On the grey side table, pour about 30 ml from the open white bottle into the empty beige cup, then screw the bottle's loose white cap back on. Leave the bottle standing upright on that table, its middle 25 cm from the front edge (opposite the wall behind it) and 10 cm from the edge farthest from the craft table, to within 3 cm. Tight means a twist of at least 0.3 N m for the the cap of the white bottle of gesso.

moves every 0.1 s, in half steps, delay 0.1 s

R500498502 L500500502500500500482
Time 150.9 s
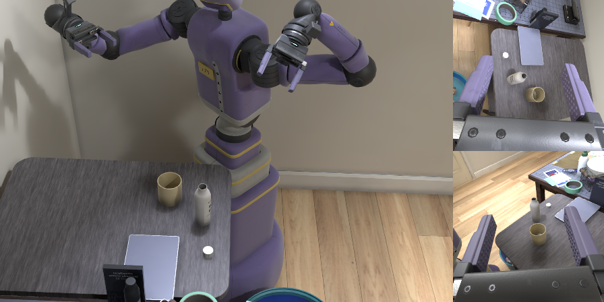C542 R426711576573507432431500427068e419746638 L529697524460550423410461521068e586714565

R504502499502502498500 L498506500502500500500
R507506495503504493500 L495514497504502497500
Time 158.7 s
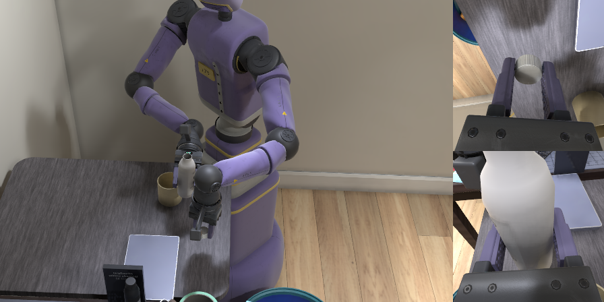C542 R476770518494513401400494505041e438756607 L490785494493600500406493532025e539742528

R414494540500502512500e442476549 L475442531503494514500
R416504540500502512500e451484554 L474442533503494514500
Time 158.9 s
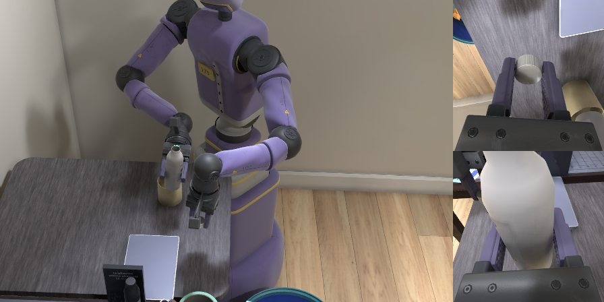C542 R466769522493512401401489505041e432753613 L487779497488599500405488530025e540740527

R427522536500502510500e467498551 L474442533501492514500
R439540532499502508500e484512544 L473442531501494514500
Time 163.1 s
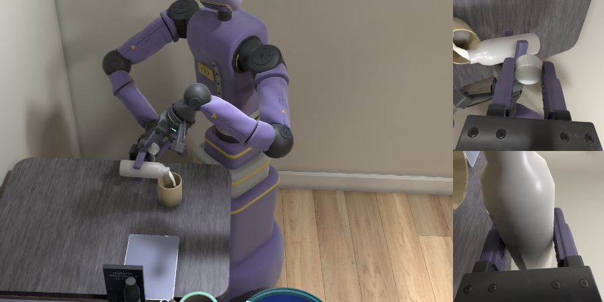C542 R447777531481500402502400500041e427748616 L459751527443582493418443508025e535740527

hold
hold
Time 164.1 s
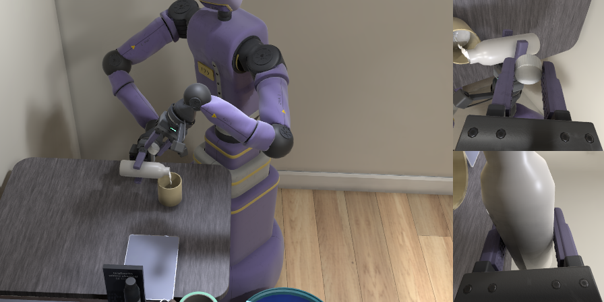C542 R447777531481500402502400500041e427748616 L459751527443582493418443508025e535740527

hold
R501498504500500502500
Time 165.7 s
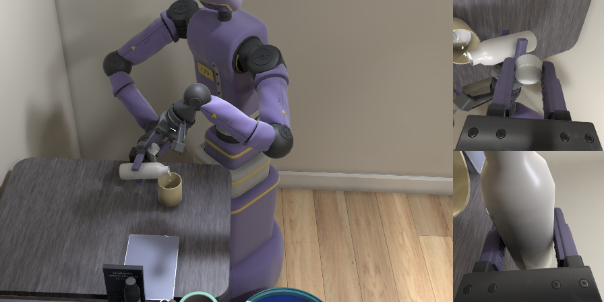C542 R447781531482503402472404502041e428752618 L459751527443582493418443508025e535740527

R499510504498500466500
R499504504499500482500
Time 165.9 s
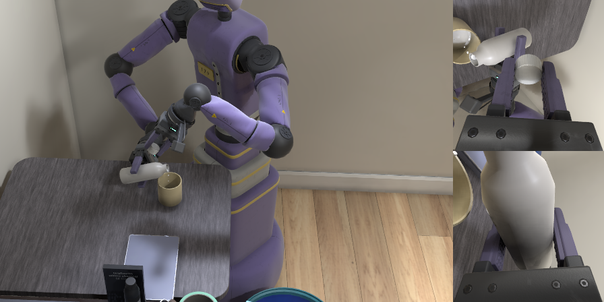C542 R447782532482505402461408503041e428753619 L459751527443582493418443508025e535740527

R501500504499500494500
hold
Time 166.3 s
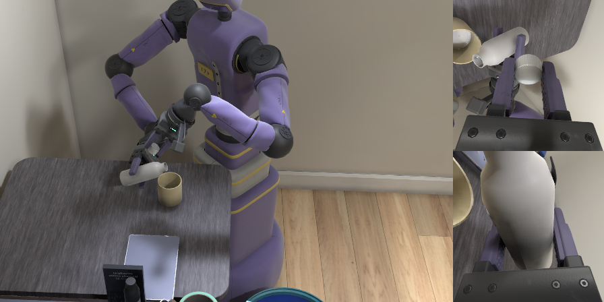C542 R447783532482505402456410503041e428754619 L459751527443582493418443508025e535740527

hold
hold
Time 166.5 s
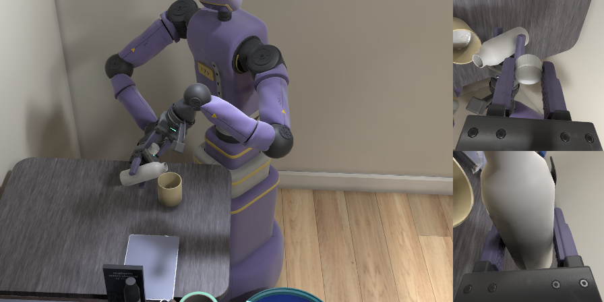C542 R447783532482505402456410503041e428754619 L459751527443582493418443508025e535740527

hold
hold
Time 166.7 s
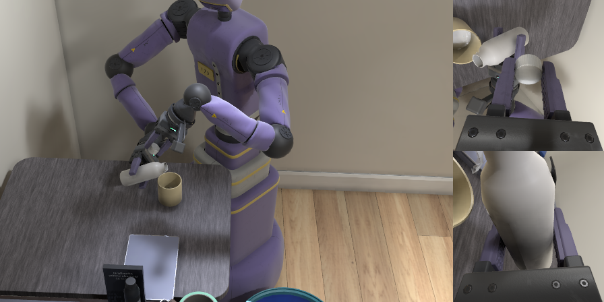C542 R447782532482505402456410503041e428754619 L459751527443582493418443508025e535740527

hold
hold
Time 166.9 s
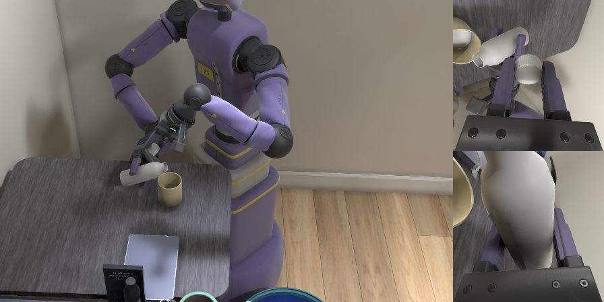C542 R447782532482505402456410503041e428754619 L459751527443582493418443508025e535740527

hold
hold
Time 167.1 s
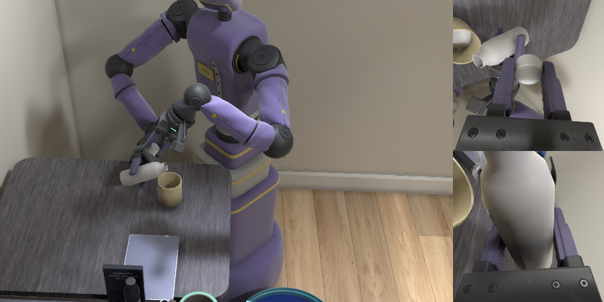C542 R447782532482505402456410503041e428754619 L459751527443582493418443508025e535740527

hold
hold
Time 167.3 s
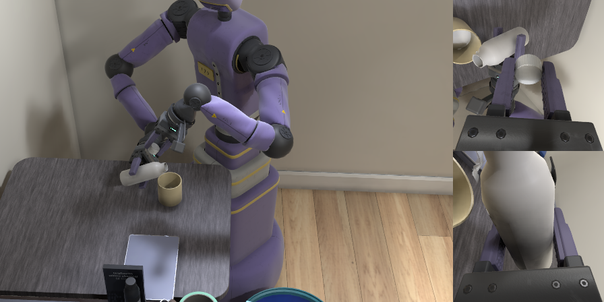C542 R447782532482505402456410503041e428754619 L459751527443582493418443508025e535740527

hold
hold
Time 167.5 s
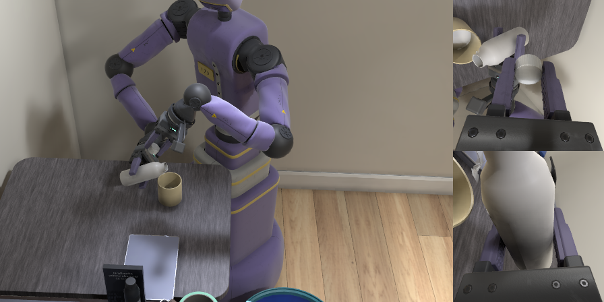C542 R447782532482505402456410503041e428754619 L459751527443582493418443508025e535740527

hold
hold
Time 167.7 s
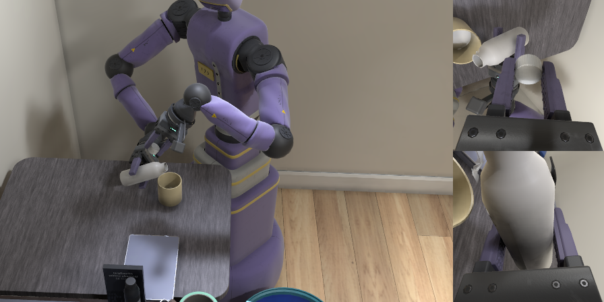C542 R447782532482505402456410503041e428754619 L459751527443582493418443508025e535740527

hold
hold
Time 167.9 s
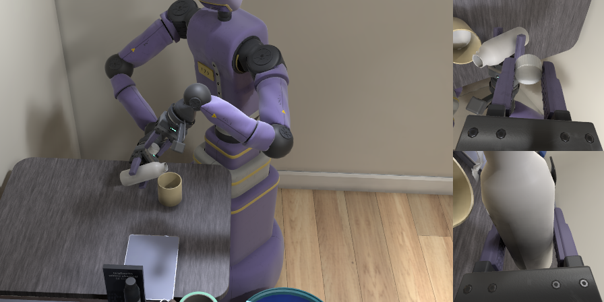C542 R447782532482505402456410503041e428754619 L459751527443582493418443508025e535740527

hold
hold
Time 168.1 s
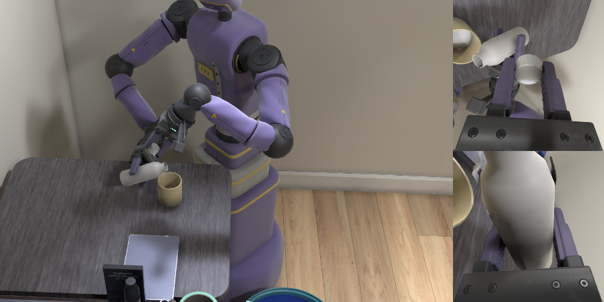C542 R447782532482505402456410503041e428754619 L459751527443582493418443508025e535740527

hold
hold
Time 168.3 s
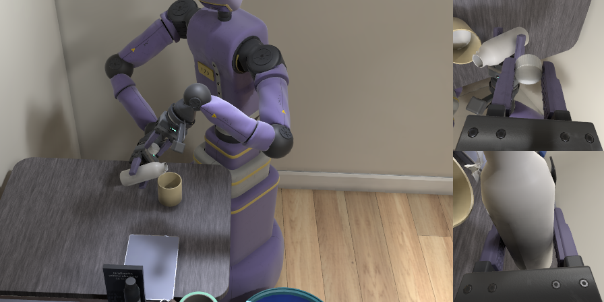C542 R447782532482505402456410503041e428754619 L459751527443582493418443508025e535740527

hold
hold
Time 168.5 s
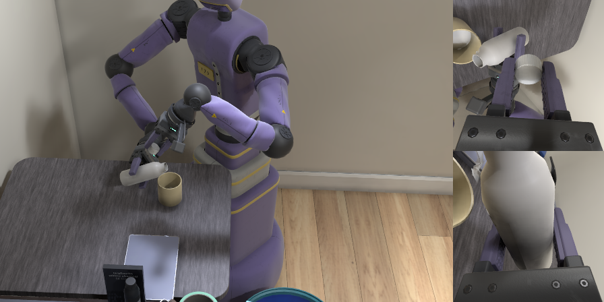C542 R447782532482505402456410503041e428754619 L459751527443582493418443508025e535740527

hold
hold
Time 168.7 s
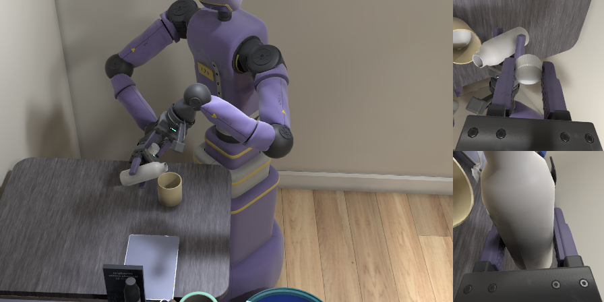C542 R447782532482505402456410503041e428754619 L459751527443582493418443508025e535740527

hold
hold
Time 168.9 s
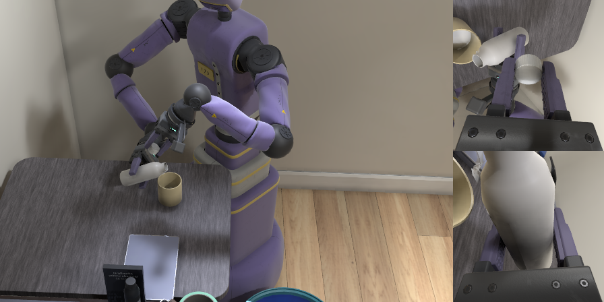C542 R447782532482505402456410503041e428754619 L459751527443582493418443508025e535740527

hold
hold
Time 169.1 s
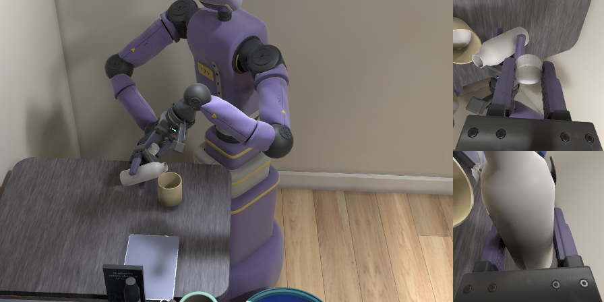C542 R447782532482505402456410503041e428754619 L459751527443582493418443508025e535740527

hold
hold
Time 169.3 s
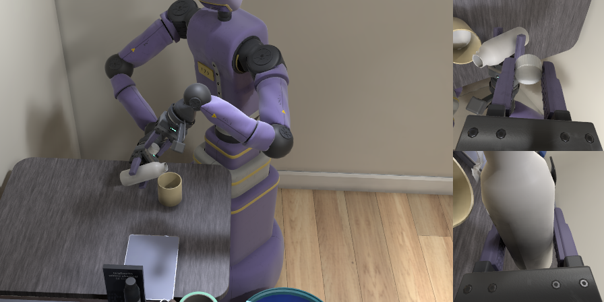C542 R447782532482505402456410503041e428754619 L459751527443582493418443508025e535740527

hold
hold
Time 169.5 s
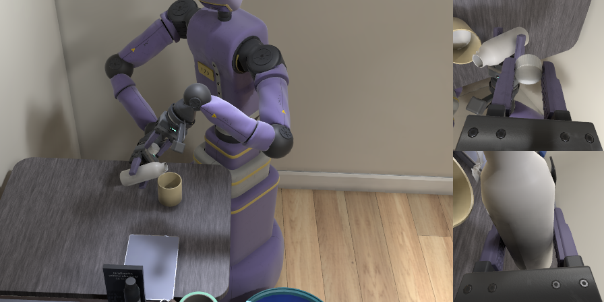C542 R447782532482505402456410503041e428754619 L459751527443582493418443508025e535740527

hold
hold
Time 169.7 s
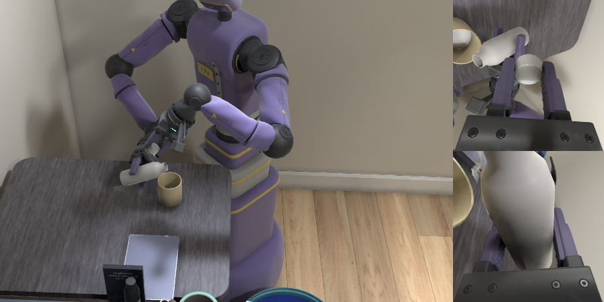C542 R447782532482505402456410503041e428754619 L459751527443582493418443508025e535740527

hold
hold
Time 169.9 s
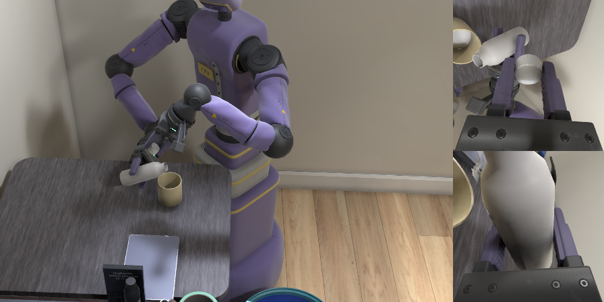C542 R447782532482505402456410503041e428754619 L459751527443582493418443508025e535740527

hold
hold
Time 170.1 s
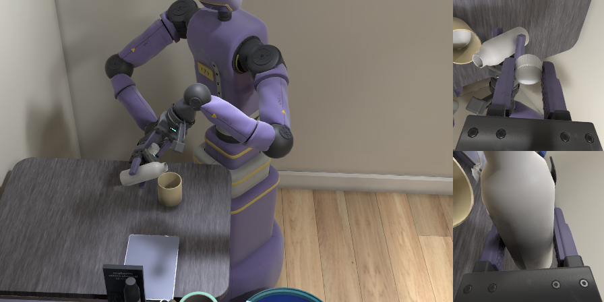C542 R447782532482505402456410503041e428754619 L459751527443582493418443508025e535740527

hold
hold
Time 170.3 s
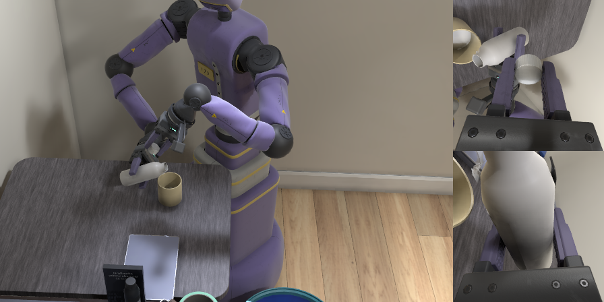C542 R447782532482505402456410503041e428754619 L459751527443582493418443508025e535740527

hold
hold
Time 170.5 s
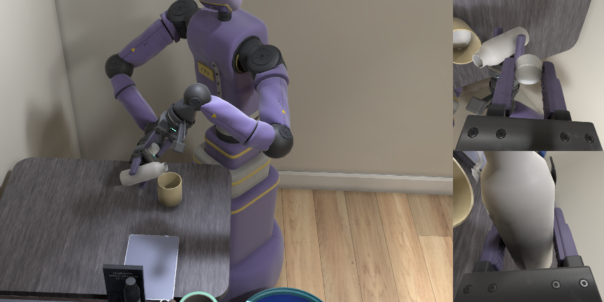C542 R447782532482505402456410503041e428754619 L459751527443582493418443508025e535740527

hold
hold
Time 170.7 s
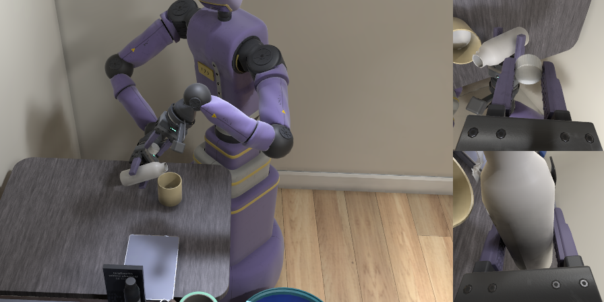C542 R447782532482505402456410503041e428754619 L459751527443582493418443508025e535740527

hold
hold
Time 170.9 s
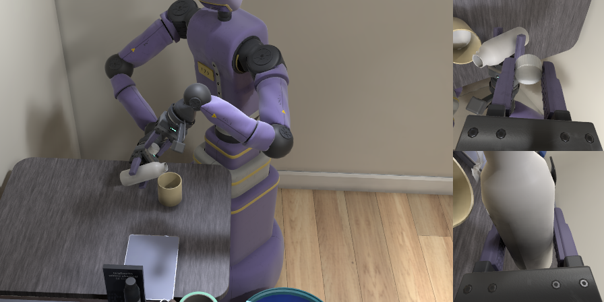C542 R447782532482505402456410503041e428754619 L459751527443582493418443508025e535740527

hold
hold
